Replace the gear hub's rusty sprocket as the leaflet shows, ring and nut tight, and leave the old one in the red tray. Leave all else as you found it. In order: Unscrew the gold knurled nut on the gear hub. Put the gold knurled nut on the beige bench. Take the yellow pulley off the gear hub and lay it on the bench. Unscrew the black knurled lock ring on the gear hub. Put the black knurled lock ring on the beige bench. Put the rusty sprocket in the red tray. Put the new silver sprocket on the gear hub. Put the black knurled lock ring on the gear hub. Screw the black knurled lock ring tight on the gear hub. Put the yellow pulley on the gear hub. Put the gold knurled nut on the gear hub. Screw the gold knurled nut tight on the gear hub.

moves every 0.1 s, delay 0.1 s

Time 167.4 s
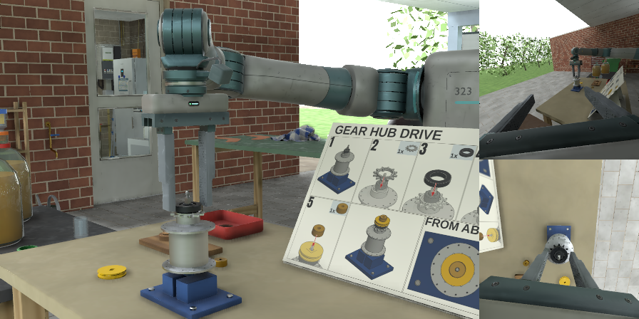C507 R477546462499600500430499428054e488491546 L633508382403510520520496598128e718555430

R500499501500433500500
R501499501501433500500
R501499501501433500500
R501500501500433500500
R500499501500433500500e501500497
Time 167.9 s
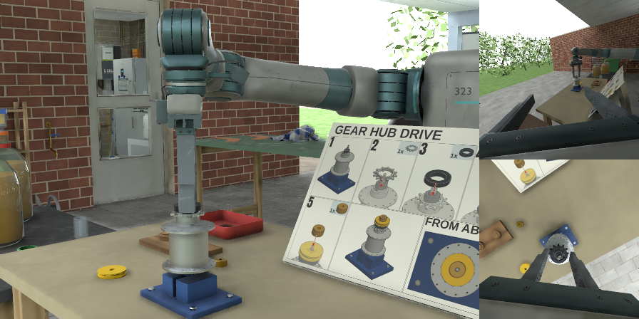C507 R477546461500600500524500403054e488492545 L633508382403510520520496598128e718555430

R500499501500434500500
R500499501500434500500
R501500501500437500500
R500499501500455500500
hold
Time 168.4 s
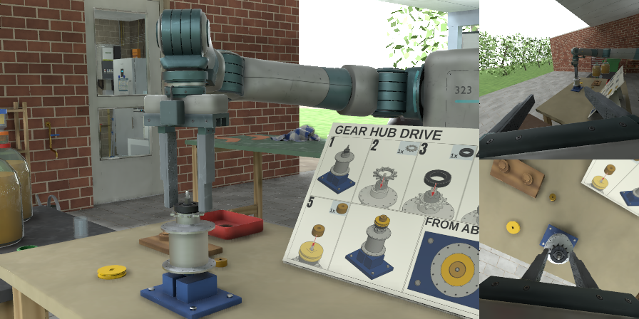C507 R477546461500600500593500462054e488492545 L633508382403510520520496598128e718555430

hold
hold
hold
R501499501500500500460
R501499501500500500460
R501499501500500500460
